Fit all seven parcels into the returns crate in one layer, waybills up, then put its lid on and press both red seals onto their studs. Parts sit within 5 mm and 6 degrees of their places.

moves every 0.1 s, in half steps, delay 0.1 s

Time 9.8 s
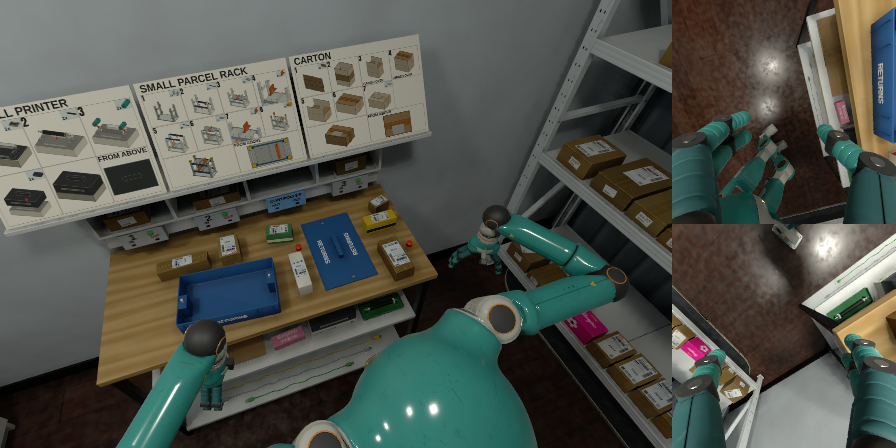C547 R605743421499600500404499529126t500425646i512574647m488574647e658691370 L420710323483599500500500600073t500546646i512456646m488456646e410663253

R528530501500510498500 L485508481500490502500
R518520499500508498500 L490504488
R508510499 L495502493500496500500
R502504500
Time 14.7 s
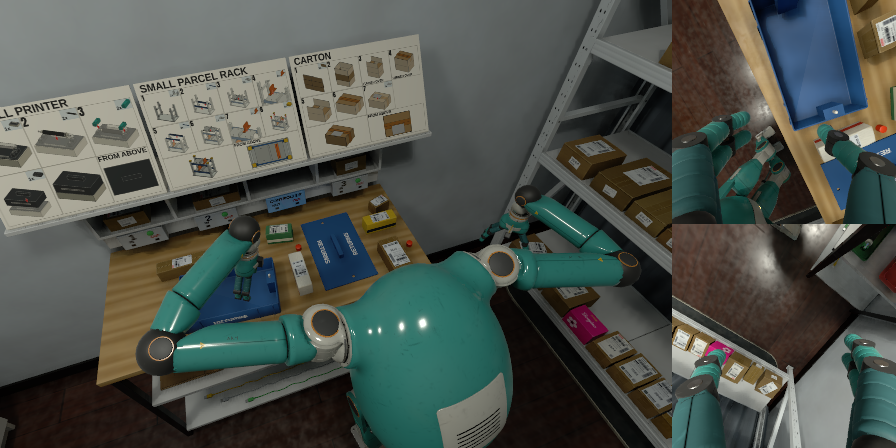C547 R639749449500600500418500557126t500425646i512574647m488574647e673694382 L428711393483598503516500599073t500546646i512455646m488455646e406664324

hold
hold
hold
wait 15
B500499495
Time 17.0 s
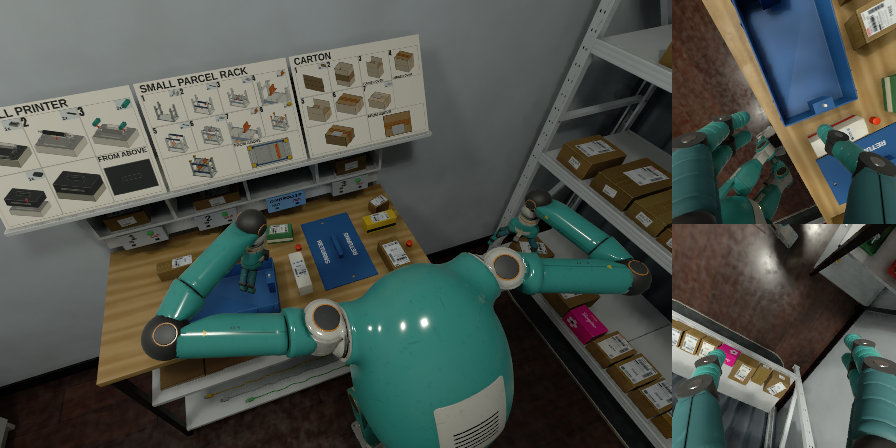C547 R647749442500600500422500563126t500425646i512574647m488574647e676694376 L433711401483598504523500597073t500546646i512455646m488455646e406664331

B497488433
B497488433
B497490440
B497492452
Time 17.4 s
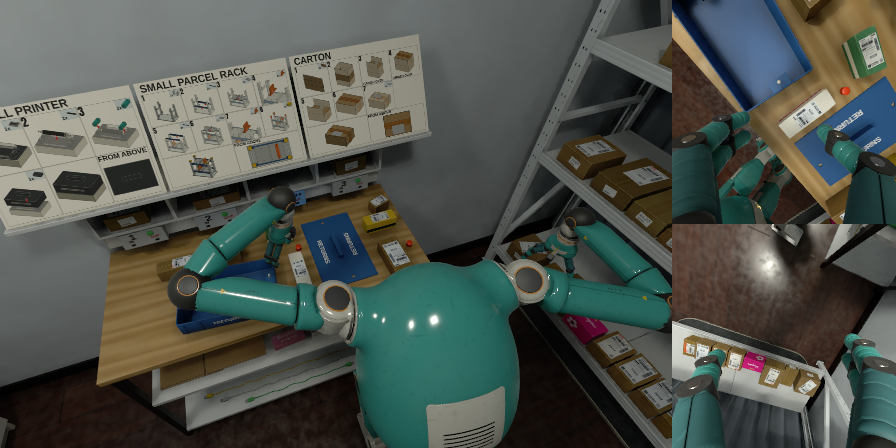C547 R669749421500600500436500577126t500425646i512574647m488574647e684694351 L451711422484598507542500591073t500546646i512455646m488455646e410664359

B498494466
B499497484
hold
hold
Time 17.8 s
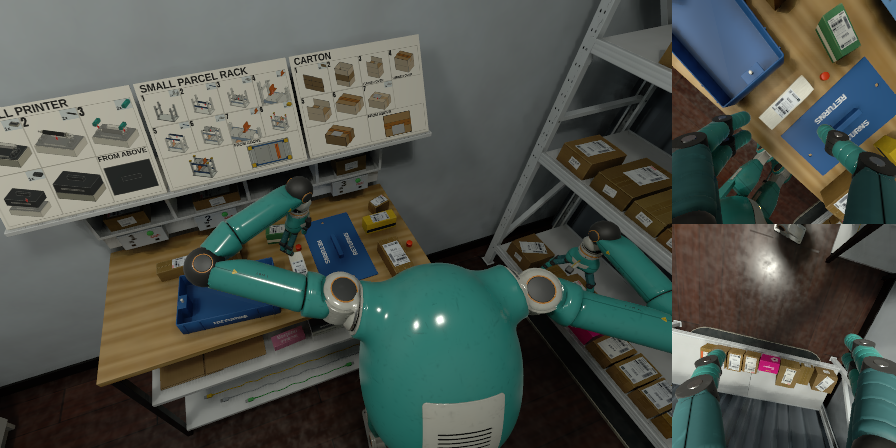C547 R677749410500600500442500582126t500425646i512574647m488574647e686694336 L460711430485598509549500587073t500546646i512455646m488455646e415664373

hold
hold
hold
L486502499500496500500t500499500i500501500m500501500
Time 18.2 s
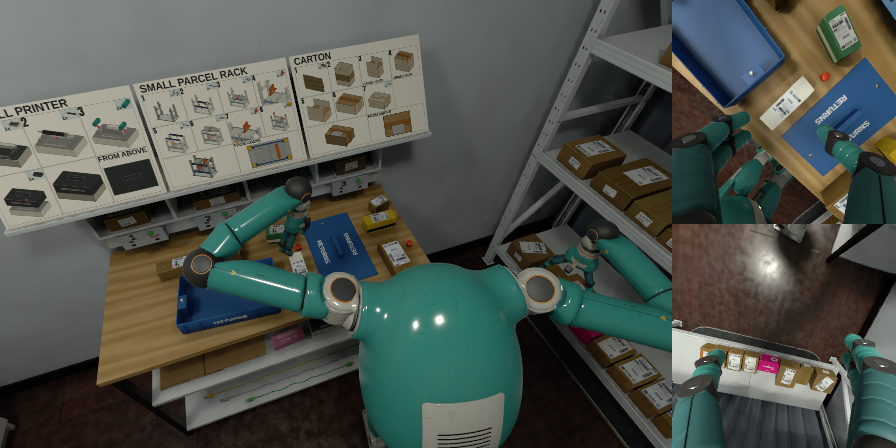C547 R676749410500600500442500582126t500425646i512574647m488574647e686694336 L459711430485598509549500587073t500546646i512455646m488455646e415664373

L470506498502494502500t500493499i500506500m500506500
L454510496504490503500t500497500i500503500m500503500
L442510493503486505500t500490499i500508500m500508500
L426512492503482505500t500502500i500498500m500498500
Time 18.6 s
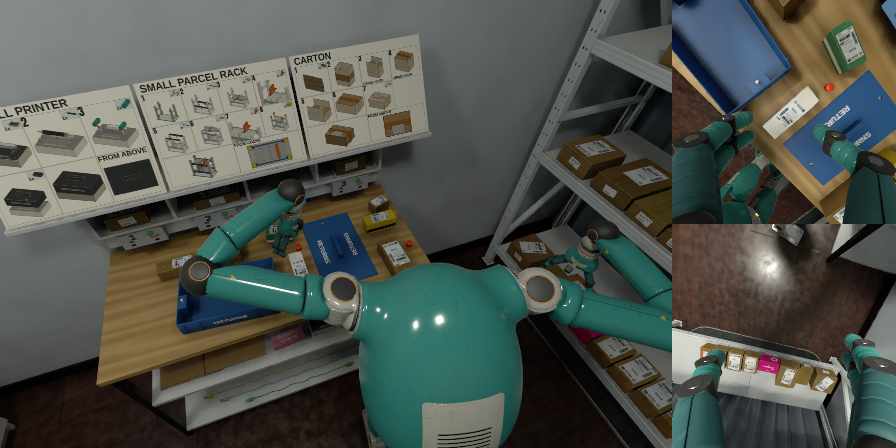C547 R676749410500600500442500582126t500425646i512574647m488574647e686694336 L452713429483598509544499590066t500542645i512459647m488459647e414665368

L414514492505480505500
L406518491505478507500
L408520491505478507500
L408520493505478507500e504506458
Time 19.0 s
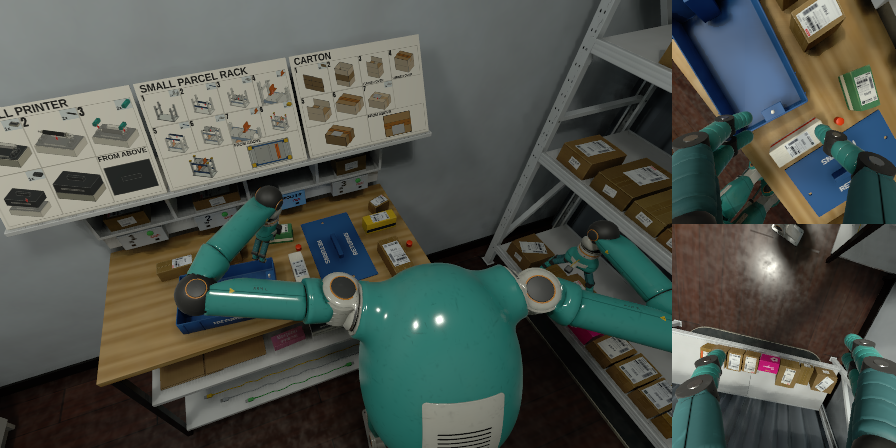C547 R676749410500600500442500582126t500425646i512574647m488574647e686694336 L433716428478597509530498595069t500543645i512458647m488458647e414665356

L408518493505478507500
L406518493505478507500
L406518491505478507500
L406516493507478507500
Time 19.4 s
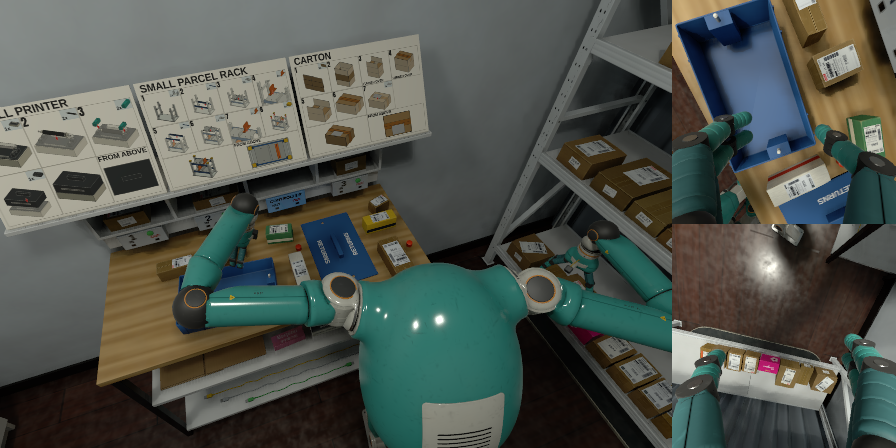C547 R676749410500600500442500582126t500425646i512574647m488574647e686694336 L413720426472596508514496599069t500544645i512457646m488457646e415666349

L407516495507478507500e501502492
L410518493505478507500e499504496
L410518491505478507500e500502500
L408518489505478507500e499500504
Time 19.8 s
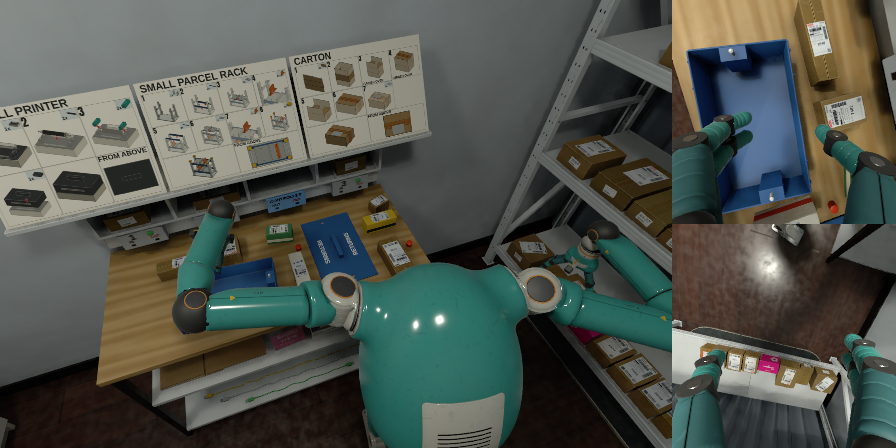C547 R676749410500600500442500582126t500425646i512574647m488574647e686694336 L393724425467594507498492600069t500544645i512457646m488457646e416666346

L410518489505478507500e499500508
L420514491505482507500e498498512
L434514494503484507500e495504513
L452508497503488505500
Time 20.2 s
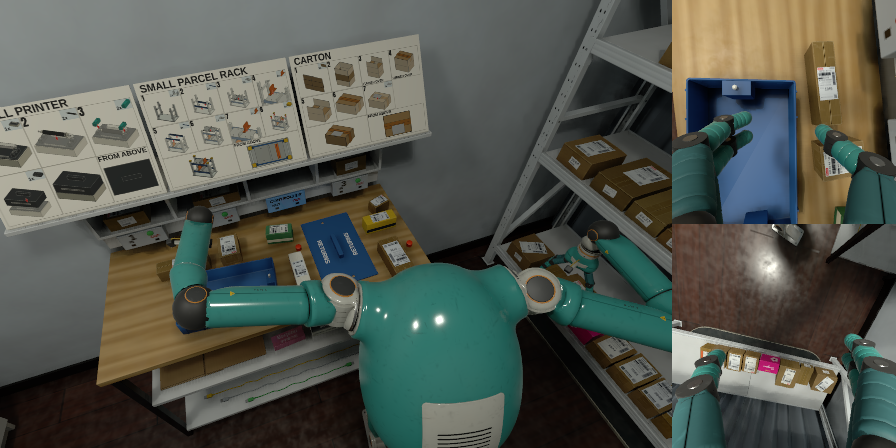C547 R676749410500600500442500582126t500425646i512574647m488574647e686694336 L374727423462592504484489598069t500544645i512457646m488457646e416666348

L468506498504492503500
L482504497502496502500
hold
hold
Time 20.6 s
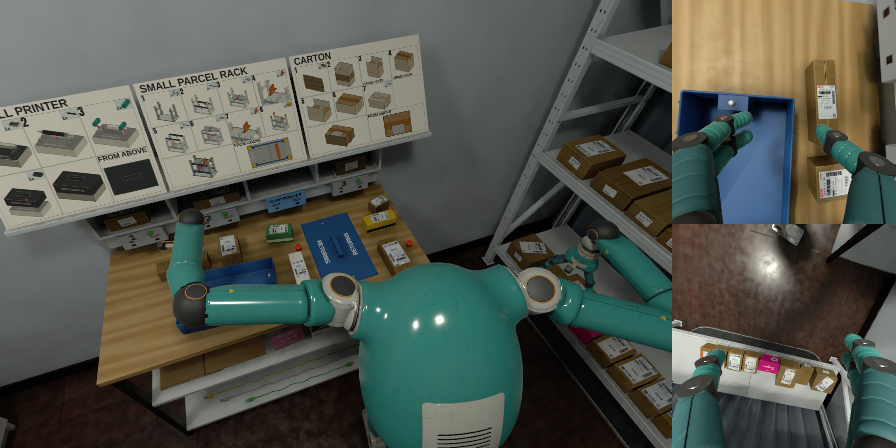C547 R676749410500600500442500582126t500425646i512574647m488574647e686694336 L368729422460592504479487597069t500544645i512457646m488457646e415666350

hold
L495504505
L490510512
L484514521
L479518527502498500500
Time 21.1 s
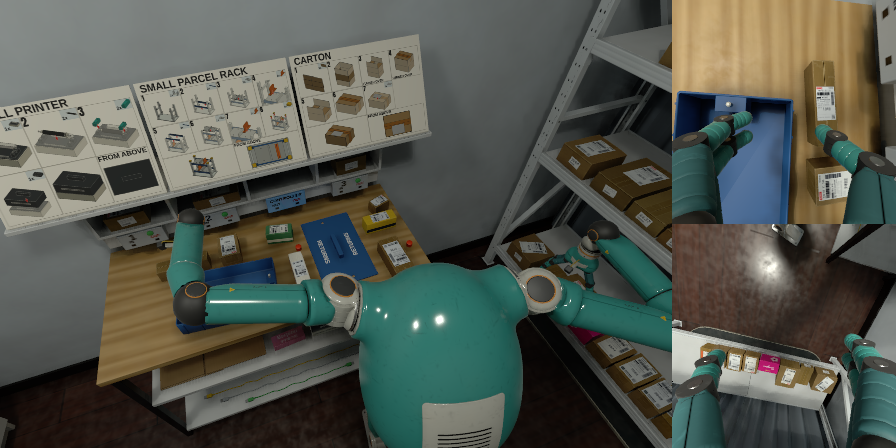C547 R676749410500600500442500582126t500425646i512574647m488574647e686694336 L367729424460592504479487597069t500544645i512457646m488457646e415666351

L473524534
L466530538502498500500
L464532542
L464532542502498502500
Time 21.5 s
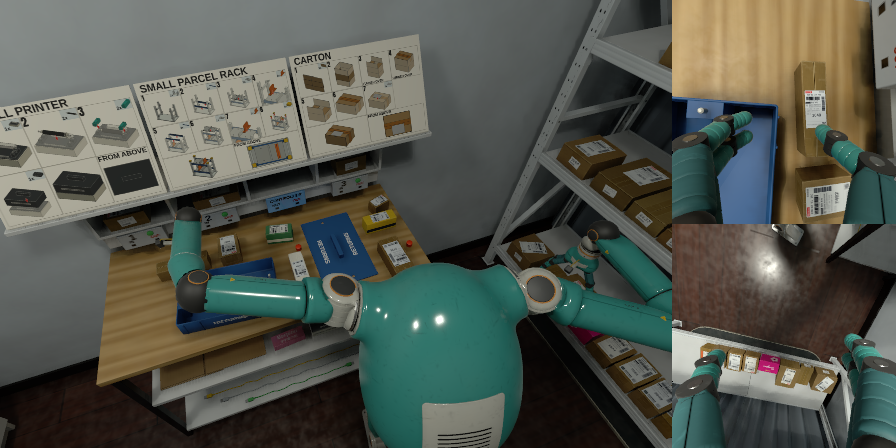C547 R676749410500600500442500582126t500425646i512574647m488574647e686694336 L362735431460592504477486596069t500544645i512457646m488457646e413668360

L466532542
L468530541500498500500
L473526538498496500500
L478522530494496499500
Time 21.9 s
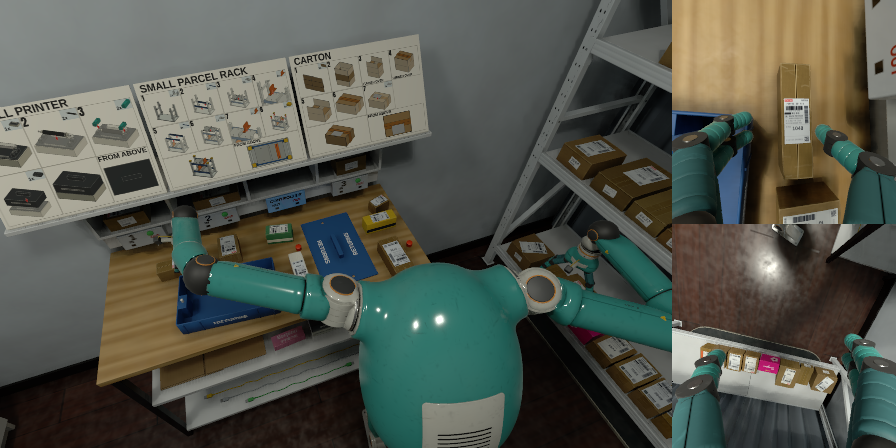C547 R676749410500600500442500582126t500425646i512574647m488574647e686694336 L354741440460592504476486596069t500544645i512457646m488457646e413671374

L484518521494496499500
L489514514494498499500
L495506507
hold
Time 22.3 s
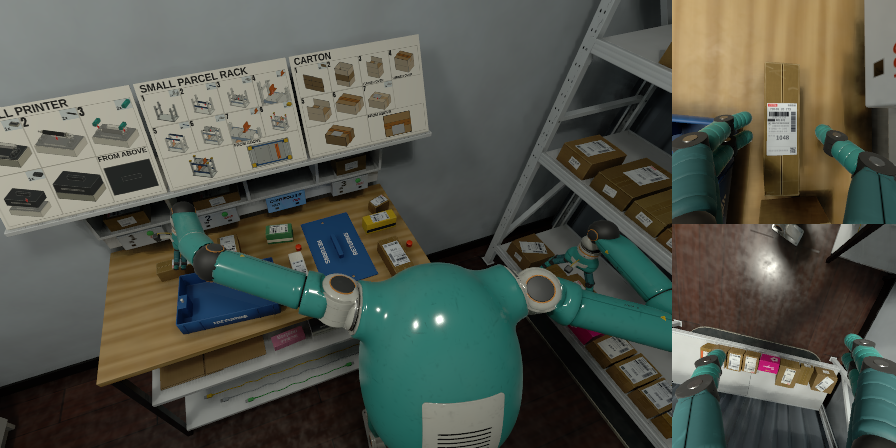C547 R676749410500600500442500582126t500425646i512574647m488574647e686694336 L351745445461592499473490596069t500544645i512457646m488457646e414675385

hold
L500500500
L500502500500498500500
L500506500498498500500
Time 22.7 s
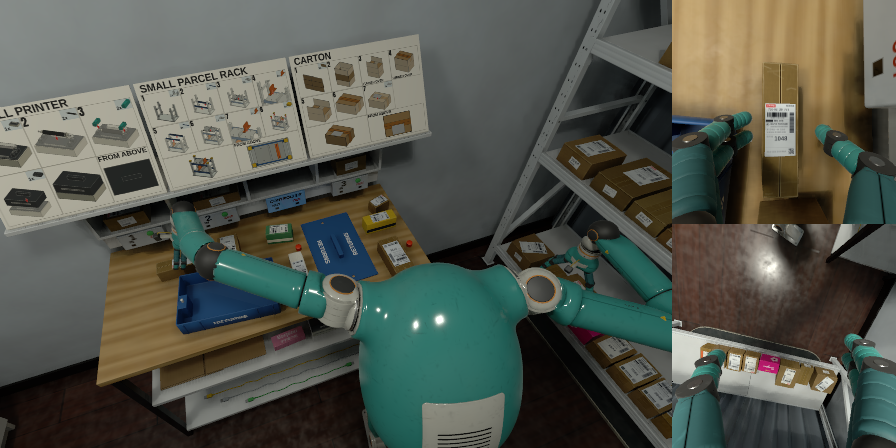C547 R676749410500600500442500582126t500425646i512574647m488574647e686694336 L350746445461592499473490596069t500544645i512457646m488457646e414676386

L502510502494498499500
L502514502493496497500
L504520501491496496500
L504526501491496496500
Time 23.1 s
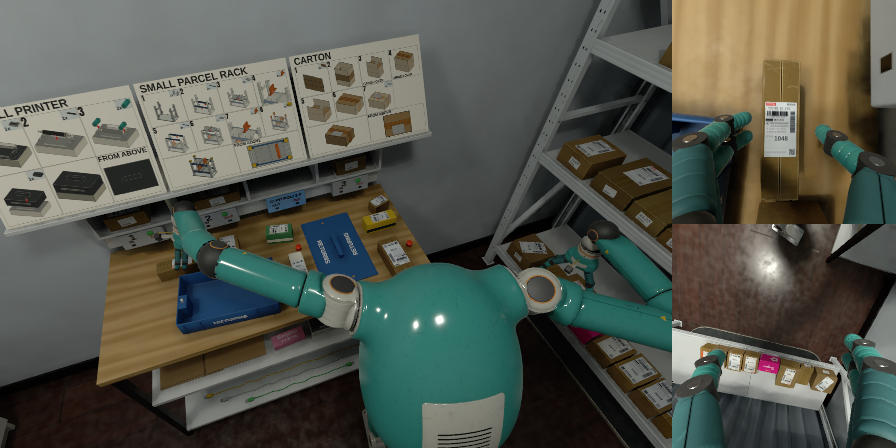C547 R676749410500600500442500582126t500425646i512574647m488574647e686694336 L351747445462592495471494596069t500544645i512457646m488457646e415677389

L502530502492496499500
L500528502496498499500
L500524500
L500518500
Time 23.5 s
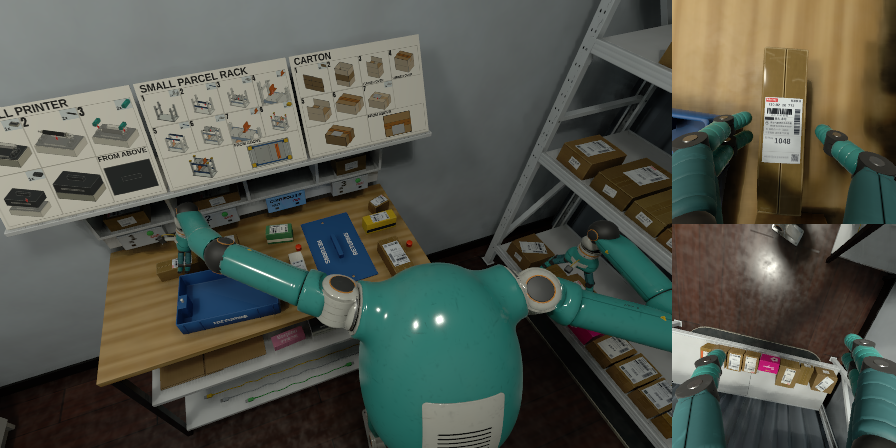C547 R676749410500600500442500582126t500425646i512574647m488574647e686694336 L351753445464593489469500595069t500544645i512457646m488457646e417682395

L500514502
L500508502
hold
hold
